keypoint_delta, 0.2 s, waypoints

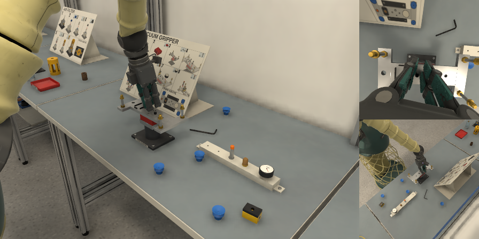R -99 446 925, 18 98 10, 53 -1 -85, 16. Camera 576, 0 48 87, 100 1 0

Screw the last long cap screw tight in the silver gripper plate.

R504500497466500507497501526
